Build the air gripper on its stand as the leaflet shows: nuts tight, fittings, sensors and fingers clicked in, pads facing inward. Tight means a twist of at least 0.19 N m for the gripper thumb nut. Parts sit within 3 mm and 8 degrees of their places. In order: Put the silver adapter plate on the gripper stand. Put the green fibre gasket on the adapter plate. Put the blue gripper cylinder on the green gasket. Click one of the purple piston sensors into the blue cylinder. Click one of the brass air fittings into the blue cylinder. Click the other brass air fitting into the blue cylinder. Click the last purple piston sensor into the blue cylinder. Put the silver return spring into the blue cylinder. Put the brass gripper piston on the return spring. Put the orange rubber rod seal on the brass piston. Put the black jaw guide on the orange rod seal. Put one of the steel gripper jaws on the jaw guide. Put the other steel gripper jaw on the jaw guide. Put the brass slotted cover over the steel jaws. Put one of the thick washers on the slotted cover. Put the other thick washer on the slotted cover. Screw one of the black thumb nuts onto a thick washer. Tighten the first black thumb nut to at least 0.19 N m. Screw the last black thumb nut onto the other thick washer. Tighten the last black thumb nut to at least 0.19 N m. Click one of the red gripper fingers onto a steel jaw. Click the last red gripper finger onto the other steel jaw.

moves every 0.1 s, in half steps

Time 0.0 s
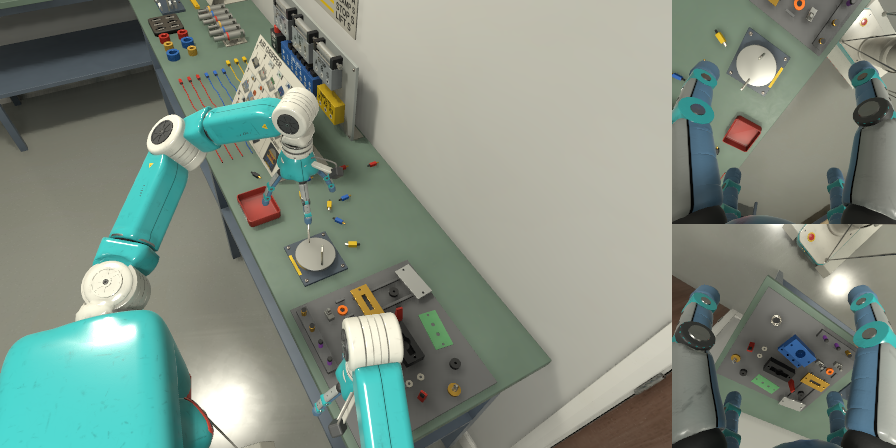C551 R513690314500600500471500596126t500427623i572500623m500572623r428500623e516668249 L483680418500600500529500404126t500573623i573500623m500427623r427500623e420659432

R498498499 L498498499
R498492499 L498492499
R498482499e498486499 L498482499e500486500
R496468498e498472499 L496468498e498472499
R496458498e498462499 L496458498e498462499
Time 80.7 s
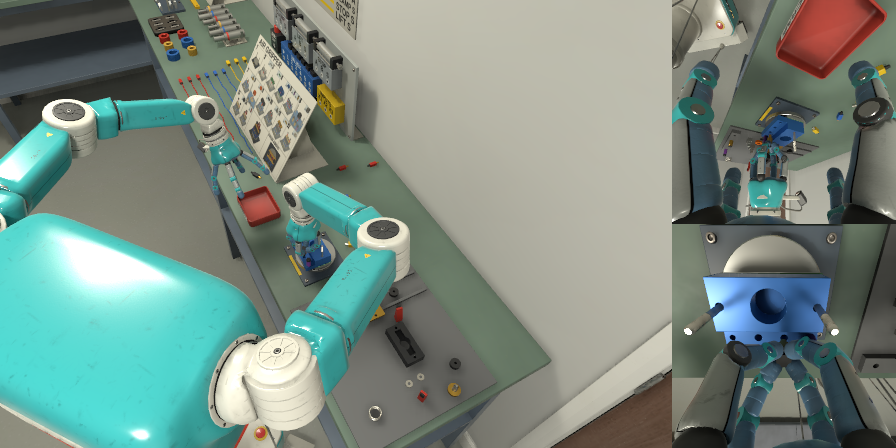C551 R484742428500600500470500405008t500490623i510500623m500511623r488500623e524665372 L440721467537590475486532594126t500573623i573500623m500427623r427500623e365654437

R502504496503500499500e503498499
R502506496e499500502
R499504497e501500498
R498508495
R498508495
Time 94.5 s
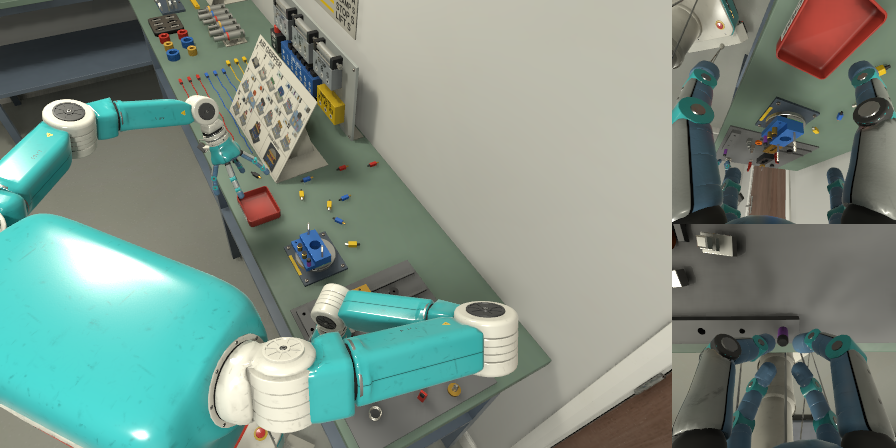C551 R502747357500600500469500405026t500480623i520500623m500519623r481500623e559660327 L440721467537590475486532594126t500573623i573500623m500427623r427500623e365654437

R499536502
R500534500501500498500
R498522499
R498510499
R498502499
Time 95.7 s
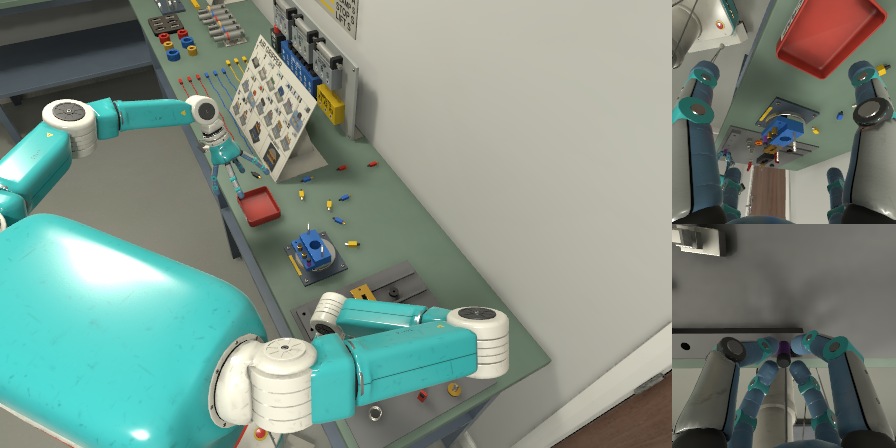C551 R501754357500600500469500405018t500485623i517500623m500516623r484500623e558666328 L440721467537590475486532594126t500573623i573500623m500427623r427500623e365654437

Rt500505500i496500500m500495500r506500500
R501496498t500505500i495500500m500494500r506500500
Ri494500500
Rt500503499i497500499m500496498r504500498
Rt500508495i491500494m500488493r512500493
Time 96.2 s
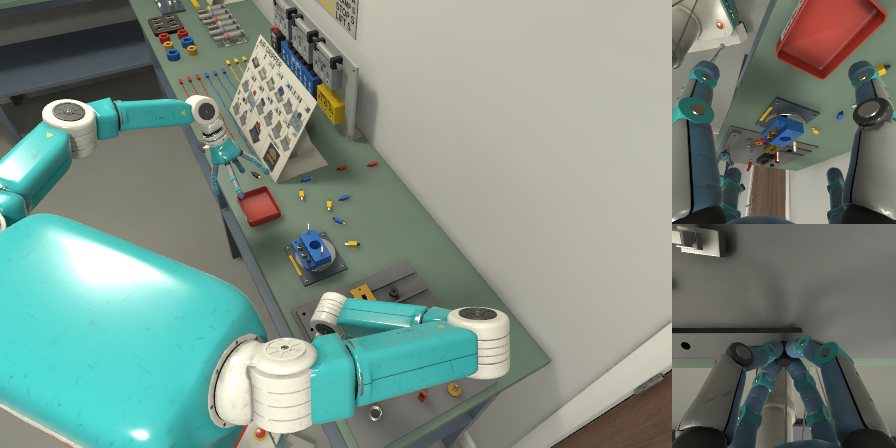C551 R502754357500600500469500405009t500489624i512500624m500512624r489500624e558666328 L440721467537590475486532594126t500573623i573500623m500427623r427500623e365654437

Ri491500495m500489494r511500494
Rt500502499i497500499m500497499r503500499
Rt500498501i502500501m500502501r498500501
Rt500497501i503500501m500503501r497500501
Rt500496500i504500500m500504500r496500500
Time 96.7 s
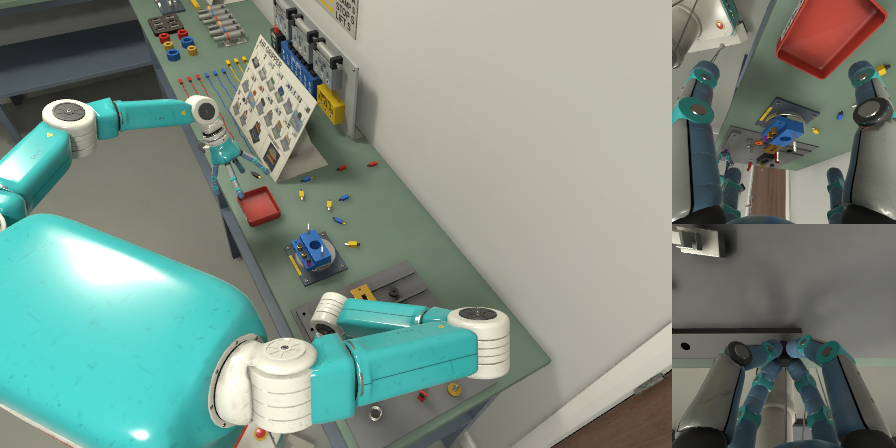C551 R502754357500600500469500405011t500488624i513500623m500513624r488500624e558666328 L440721467537590475486532594126t500573623i573500623m500427623r427500623e365654437

Rt500495500i505500500m500505500r495500500
Rt500492499i507500500m500508499r492500499
Rt500494499i505500500m500506499
Rm500503499r496500499
Rt500499500
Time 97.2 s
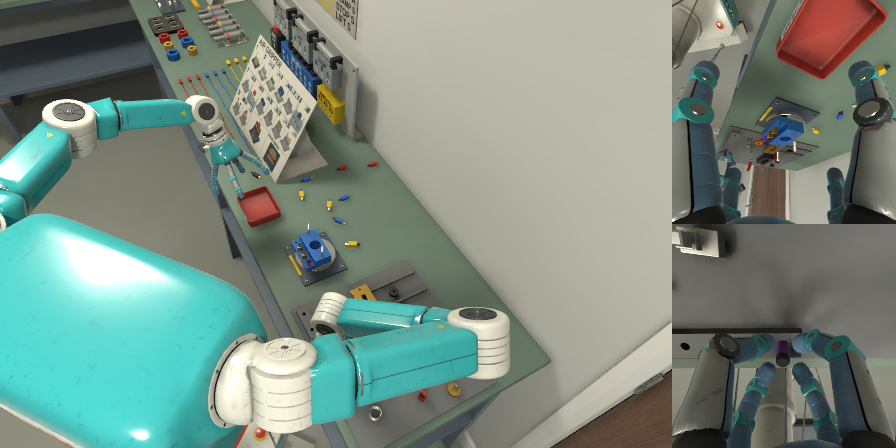C551 R502754357500600500469500405027t500480623i520500623m500520623r480500623e558666328 L440721467537590475486532594126t500573623i573500623m500427623r427500623e365654437

R498496499
R496492498t500501500
R496486498
R499466497
R501448498
R501448498
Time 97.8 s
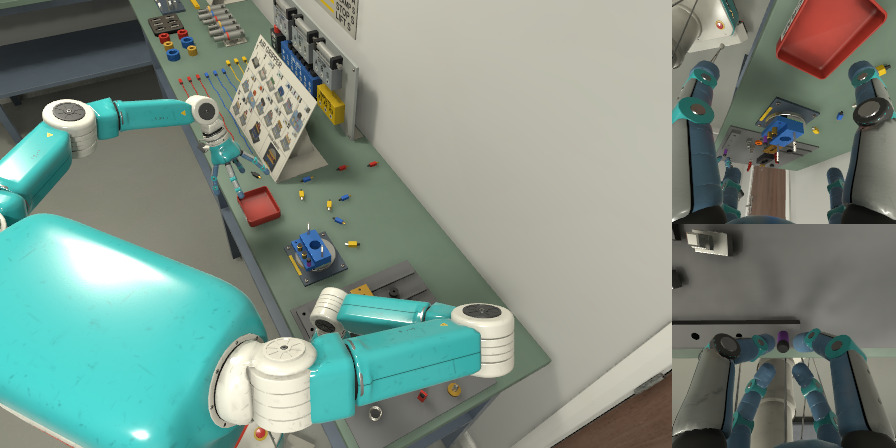C551 R501748357500600500469500405026t500480623i520500623m500520623r480500623e559662328 L440721467537590475486532594126t500573623i573500623m500427623r427500623e365654437

R499460497
R499478497e503478503
Re500490504
hold
hold
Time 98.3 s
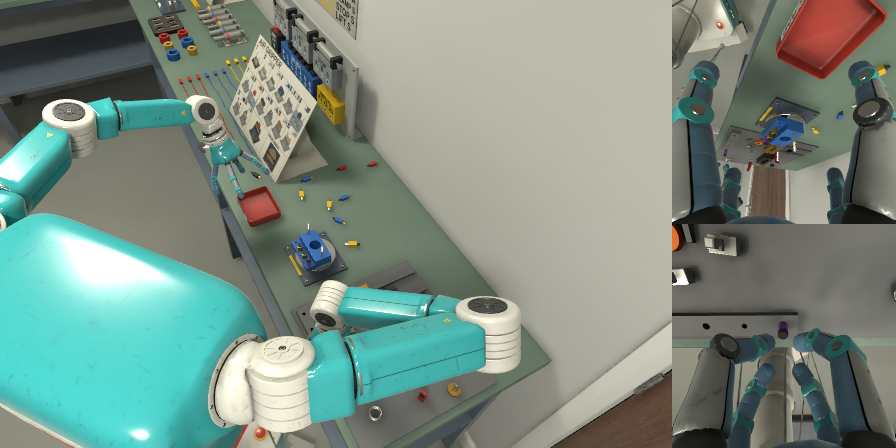C551 R501743357500600500469500405026t500480623i520500623m500520623r480500623e560658328 L440721467537590475486532594126t500573623i573500623m500427623r427500623e365654437

R500506500
R502516501
R502528501
R500538500499498502500
R500536500
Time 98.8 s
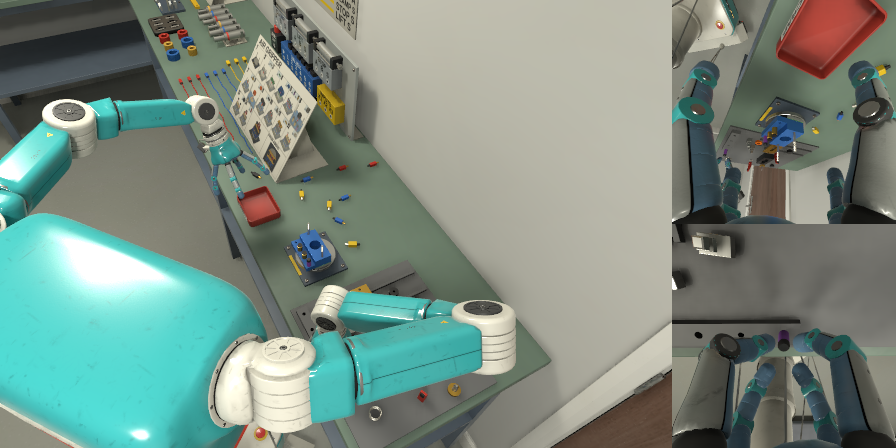C551 R502749358500600500470500405026t500480623i520500623m500520623r480500623e559662329 L440721467537590475486532594126t500573623i573500623m500427623r427500623e365654437

R498526499
R498514499
R500506500
hold
hold
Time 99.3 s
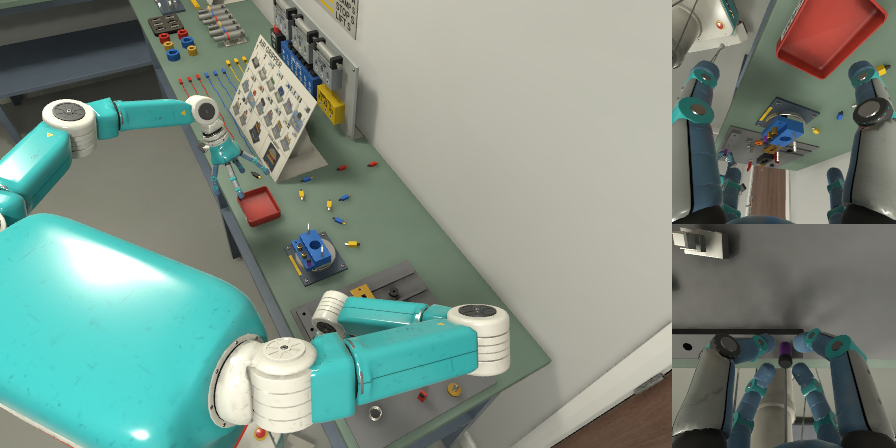C551 R502754358500600499470499405026t500480623i520500623m500520623r480500623e558665329 L440721467537590475486532594126t500573623i573500623m500427623r427500623e365654437

hold
R499496497t500505500i495500500m500495500r504500500
R498498495
Rt500505500i495500500m500495500r504500500
Rt500505500i494500500m500495500r505500500
Rt500505500i494500500m500495500r505500500
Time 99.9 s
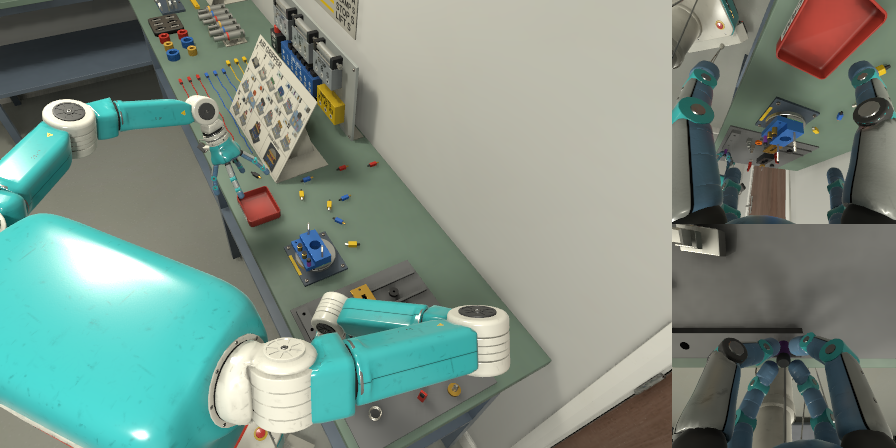C551 R502754357500600499470499405015t500487623i514500624m500515623r484500623e558665329 L440721467537590475486532594126t500573623i573500623m500427623r427500623e365654437

Rt500505500i494500500m500495500r505500500
Rt500503500m500496500r505500500
Rt500502499i496500498m500496498r503500499
R499494497t500507496i489500494m500489494r509500495
R499488497t500511493i484500490m500484490r514500491
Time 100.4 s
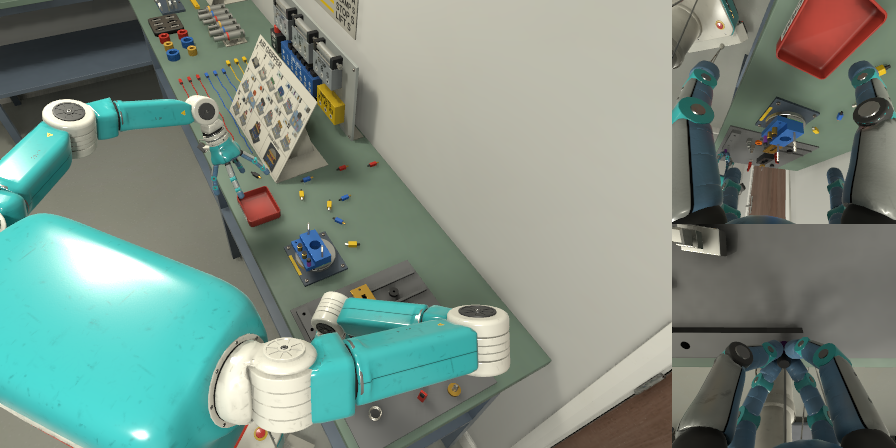C551 R501754357500600499470499405008t500490623i510500624m500511623r489500623e558665329 L440721467537590475486532594126t500573623i573500623m500427623r427500623e365654437

R500478500i484500490r514500491
R500458500t500508495i487500492m500487493r511500494
R498438504m500487493r511500494
R493430521
R487434544t500509495
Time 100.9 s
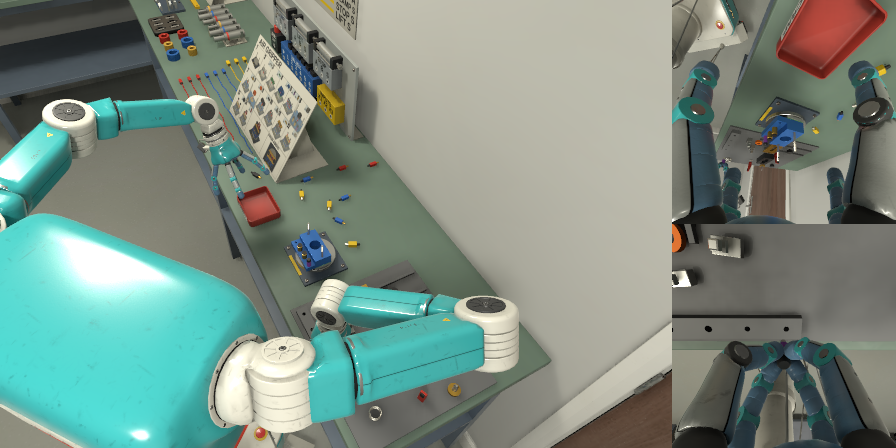C551 R501742359500600500470500405007t500490623i510500623m500511623r489500622e559657329 L440721467537590475486531594126t500573623i573500623m500427623r427500623e365654437

R477454575
R471474599
R465484613
R461488621
R460488624
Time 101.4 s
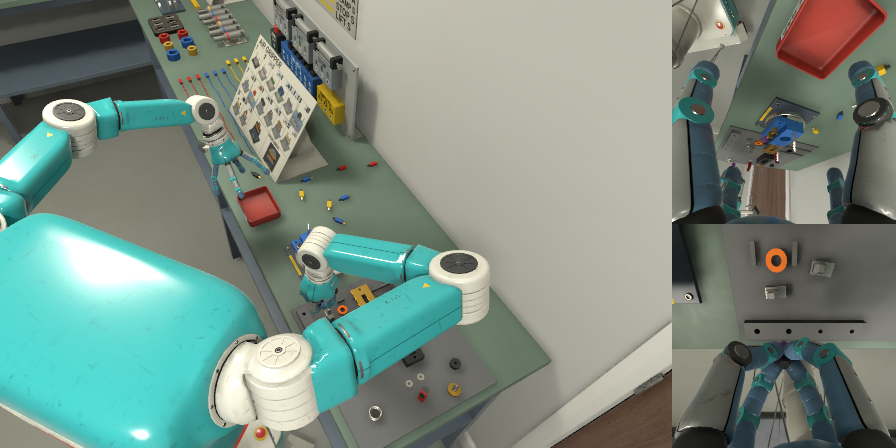C551 R493735387500600499470499405007t500490623i510500623m500511623r489500622e550656349 L440721467537590476486531594126t500573623i573500623m500427623r427500623e365654437

R459486626
R461486627i486500492m500486492r512500493
R462490625
R463494623t500511494i484500491m500484491r514500492
R464500620t500512493i483500489m500483489r515500491
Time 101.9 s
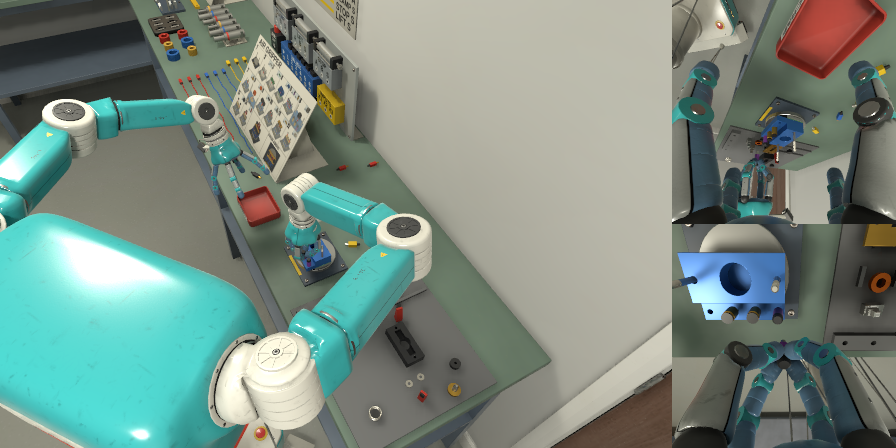C551 R483733421499600499470498405007t500490623i509500623m500511623r489500622e529659370 L440721467537590476486531594126t500573623i573500623m500427623r427500623e365654437

R470510601i482500488m500482488r516500490
R477520575
R485528548m500482489
R491532525
R496524509t500511494i485499491m500485491r513499493
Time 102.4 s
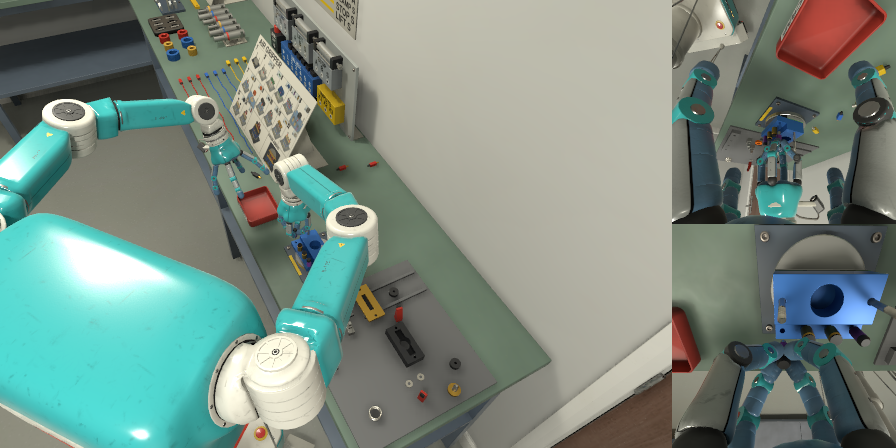C551 R477739440499600499470499405006t500490622i509500623m500510622r489500622e509665378 L440721467537590475486531594126t500573623i573500623m500427623r427500623e365654437

R501514503t500509495i488499493m500488493r510499494
R501504498503500499500i488499493
Ri487499493r510499494
Ri487499493r510499495
hold
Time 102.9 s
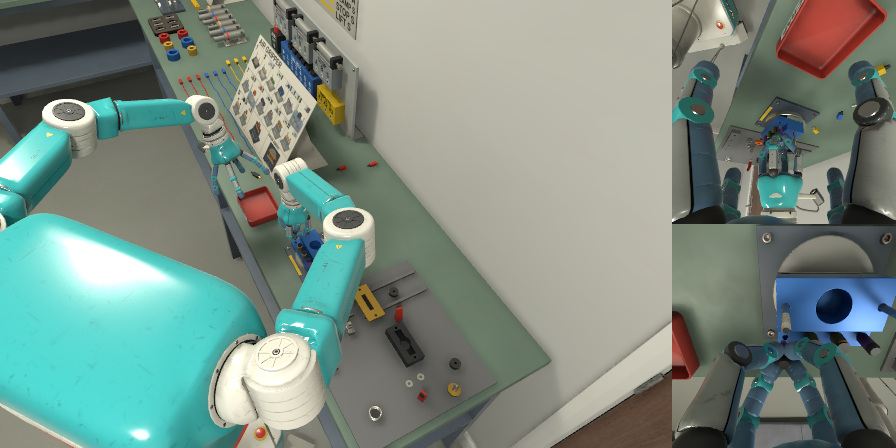C551 R477741440500600500470500405007t500490623i510500623m500511622r489500622e508667378 L440721467537590475486532594126t500573623i573500623m500427623r427500623e365654437

R501498498
R502502496
R501508494498500499500
R501508494
R500506496
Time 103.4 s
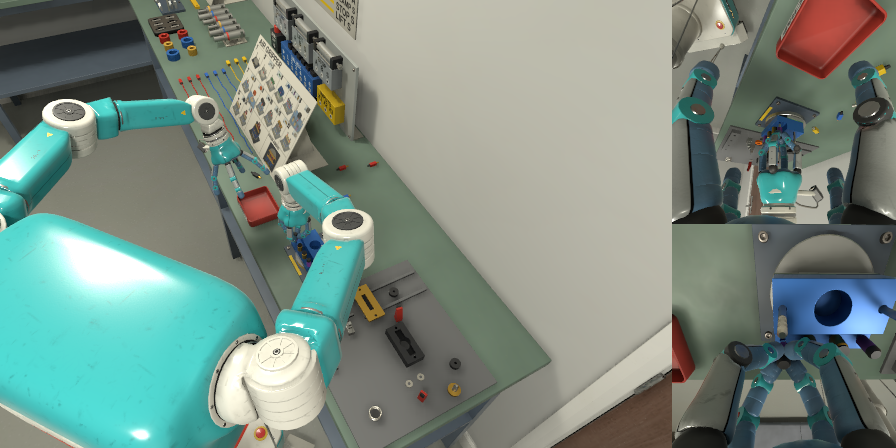C551 R477743440500600499470499405007t500490623i510500623m500511622r489500622e508668378 L440721467537590475486532594126t500573623i573500623m500427623r427500623e365654437

R499506497
R499508497
hold
R499504497t500510494i486499492m500486492r512499494
Rt500512493i484499490m500484491r514499492
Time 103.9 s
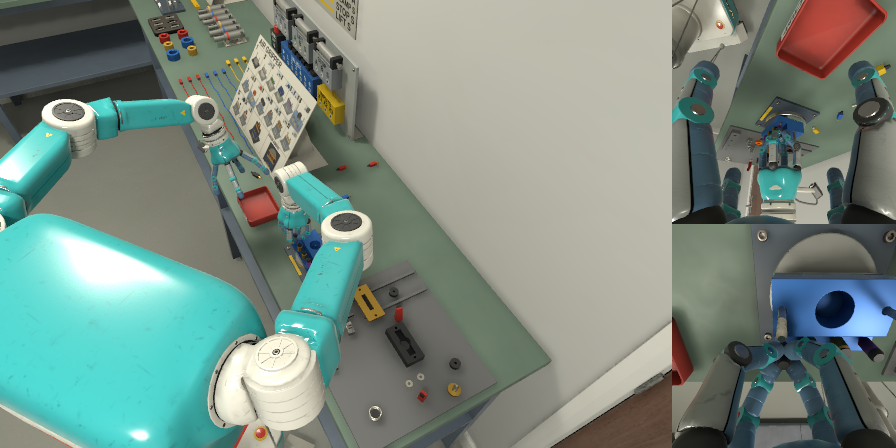C551 R477744440500600499470499405007t500490622i509500623m500510622r489500622e508668378 L440721467537590476486531594126t500573623i573500623m500427623r427500623e365654437

Rt500513492i482499489m500482489r516499491
R501502498i482499489r516499491
R502494496i482499489r516499491e504490502
R502486496i482499489r516499491
R503486499t500511494i485499492m500485492r513499493
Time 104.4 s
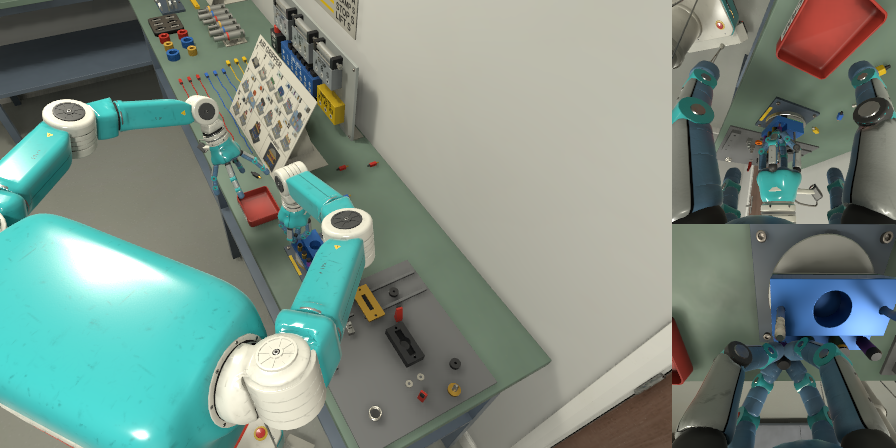C551 R478743440500600499470499405006t500491622i509500622m500510622r489500622e508667378 L440721467537590475486532594126t500573623i573500623m500427623r427500623e365654437

Rt500509495i488499493m500488493r510499495
Ri488499493r510499495
Ri487499493r510499495
R498496499501500498500i488499493r510499495
R496498500i488499493r510499495
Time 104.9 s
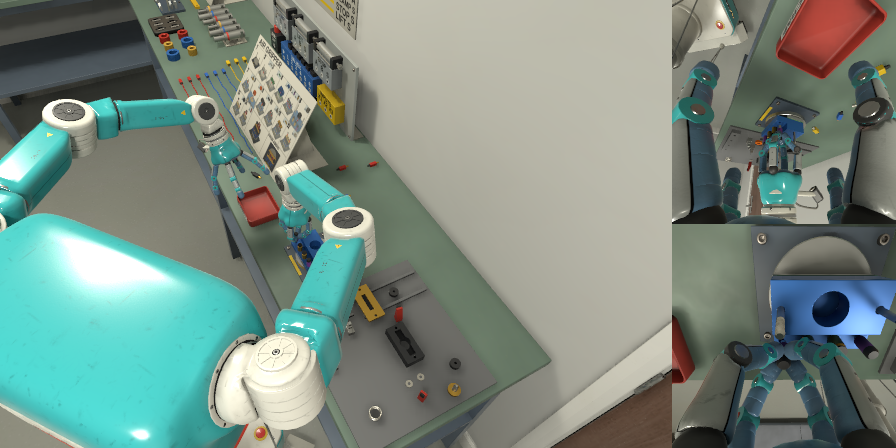C551 R478743440501600499470499405007t500490622i509500623m500511622r489500622e508666378 L440721467537590475486532594126t500573623i573500623m500427623r427500623e365654437

R494502499501500498500i488499493r510498494
R496504500i488498493r510498494
R498504499i488498493r510498495
R501506498i488498493r510498495
R501508498i488498493r510498495
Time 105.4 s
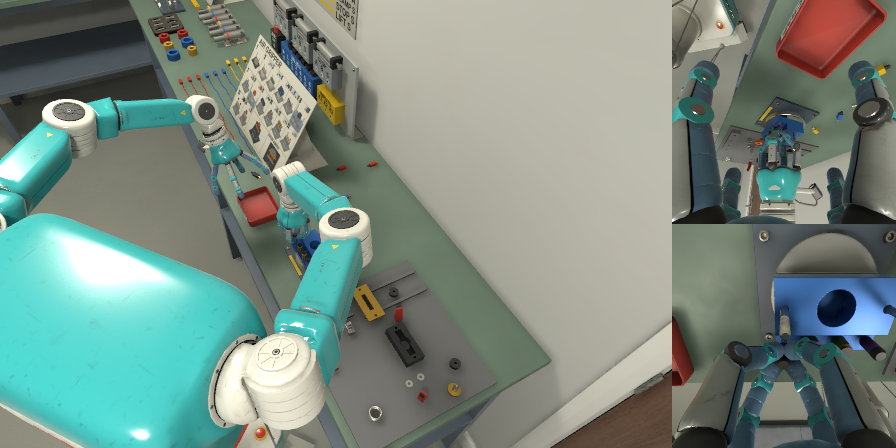C551 R477744440501600499470500405007t500490622i509500623m500511622r489500622e507667379 L440721467537590475486532594126t500573623i573500623m500427623r427500623e365654437

R499506497i488498493r510498495
Ri488498493r510498494
Ri488498493r510498494
Ri488498493r510498495
Ri488498493r510498495
R499504497i488498493r510498495
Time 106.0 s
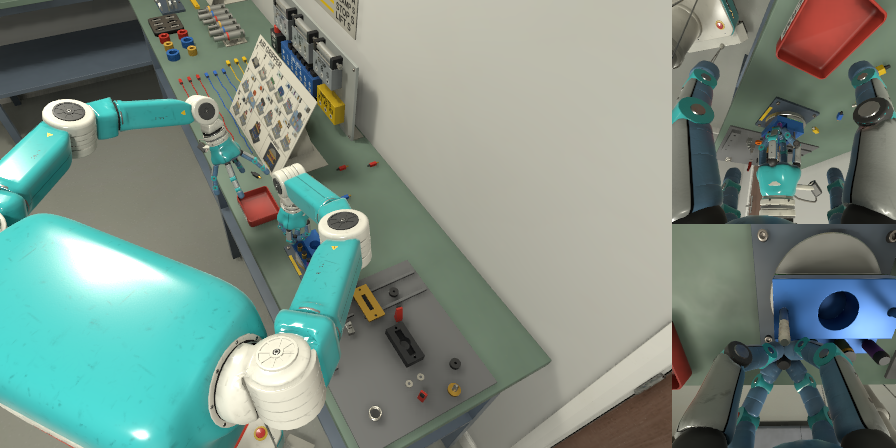C551 R477745440501600500470500405007t500490622i509500623m500511622r489500622e506668378 L440721467537590475486532594126t500573623i573500623m500427623r427500623e365654437

R499512497i488498493r510498495
R499510497i488498493r510498495
R497504497t500510494i487498492m500487493r511498494
R499498497500500500500t500511493i485498491m500485492r513498493
R500492496t500513492i483498490m500483490r514498492
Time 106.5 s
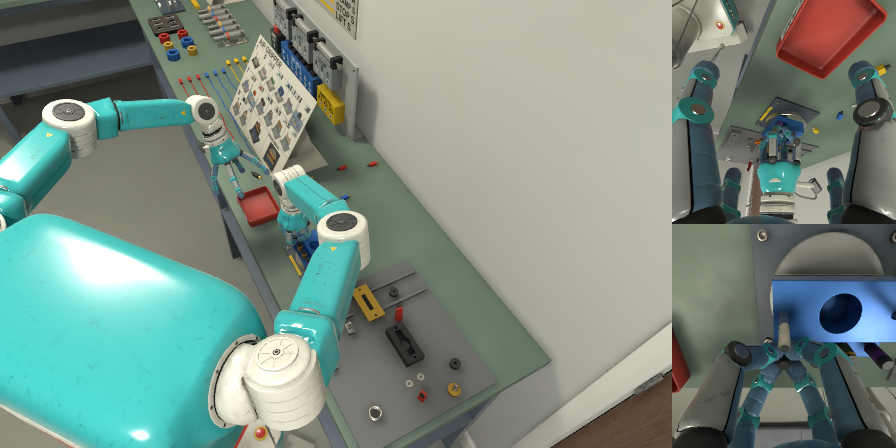C551 R477747440502600500470500405007t500490622i509500622m500510622r489500622e506669378 L440721467537590475486532594126t500573623i573500623m500427623r427500623e365654437

R500490496i482498490m500482490r515498492
R499492497i482498490r515498492
Ri482498489r515498492
Ri482498489r515498491
Rt500510494i486499492m500487492r512498494
Rt500504498i495499498m500495498r504499498
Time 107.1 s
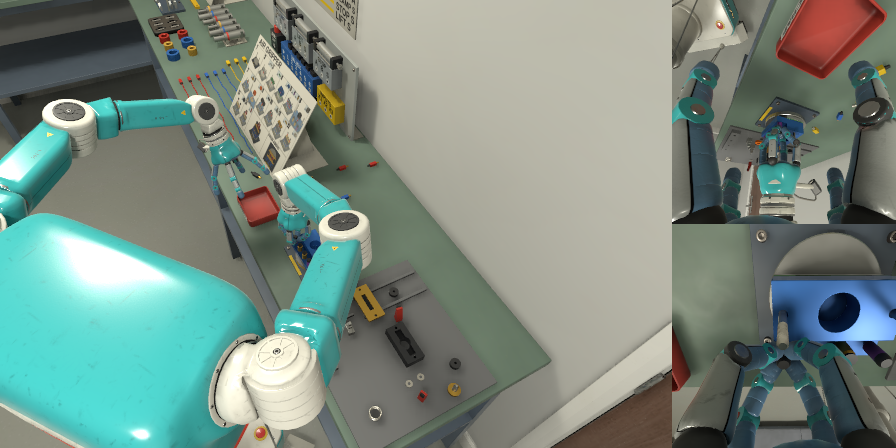C551 R477746440502600500470500405007t500490622i509500623m500510623r489500622e507668378 L440721467537590475486532594126t500573623i573500623m500427623r427500623e365654437

Rt500499500i501500500m500501500r499500500
R499496497t500498500i502500500m500502500r498500500
Rt500497500i503500500m500503500r497500500
Ri502500499
Ri503500500m500502500r499500500
Rt500499500i503500500m500502500r499500500
Rt500498500
hold
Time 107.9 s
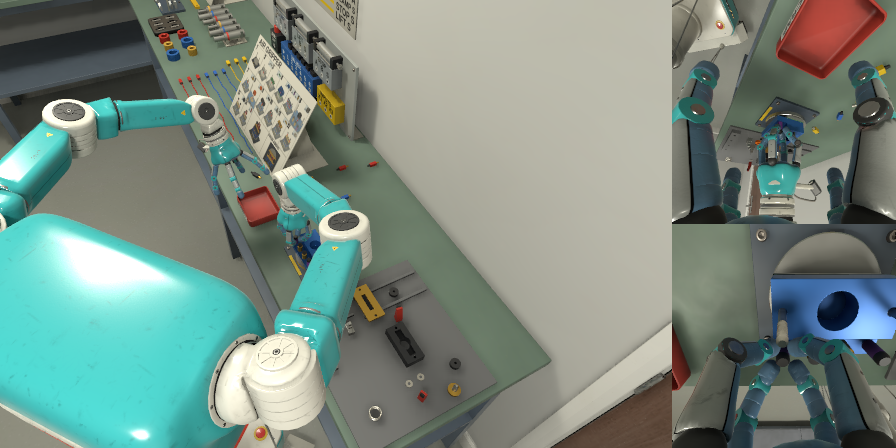C551 R477746440502600500470500405017t500485623i514500623m500515623r485500622e507668378 L440721467537590475486532594126t500573623i573500623m500427623r427500623e365654437

R498496499
R499486497
R497472497
R499448497
R498430495
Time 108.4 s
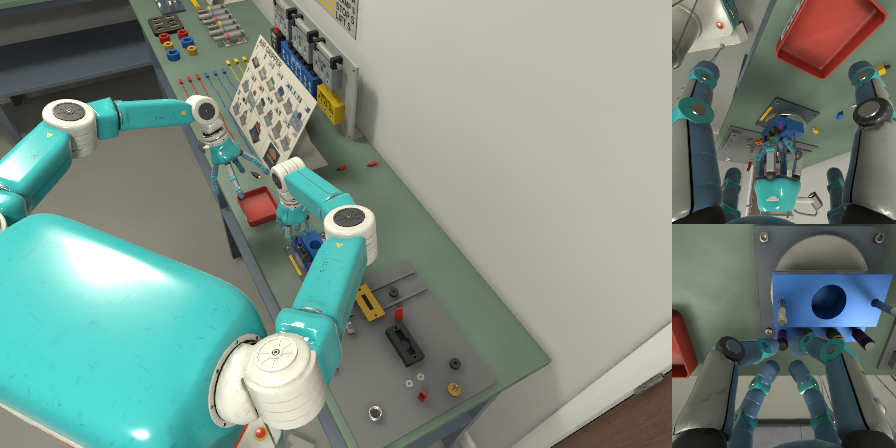C551 R477738439502600500470500405018t500484623i515500623m500515623r485500623e509665378 L440721467537590475486532594126t500573623i573500623m500427623r427500623e365654437

R498434495
R498450495
R499472497
hold
hold
hold
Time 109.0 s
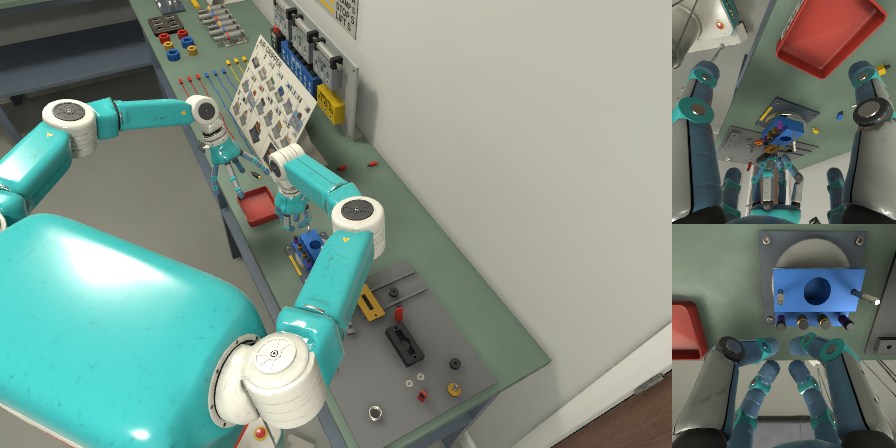C551 R477730439502600500470500405018t500484623i515500623m500515623r485500623e512659378 L440721467537590475486532594126t500573623i573500623m500427623r427500623e365654437

R506500487t500491500i509500500m500509500r490500500
R515502472t500487500i514500500m500513500r486500500e531492490
R529504449i512500500m500512500
R538504429
R547510409
